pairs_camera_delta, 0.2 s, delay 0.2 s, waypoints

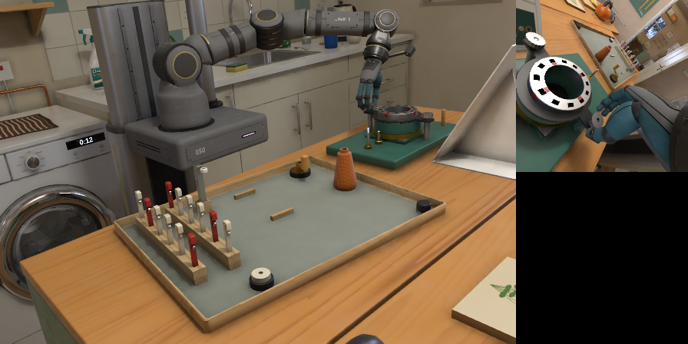R 296 -179 1231, 8 92 39, -63 35 -69, 34, tips 13 16 105, 18 63 105, 3 62 105. Base. Camera 1264, -9 -93 -36

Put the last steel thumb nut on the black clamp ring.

position x=+1 y=-2 z=-1 rotation rx=-3.1 ry=-35.7 rz=-15.7 grip=-1 thumb thumb_x=+0 thumb_y=-1 thumb_z=+0 index index_x=+1 index_y=+0 index_z=+0 middle middle_x=+0 middle_y=+1 middle_z=+1 | base forward=+0 left=-1 turn_left=+0.0
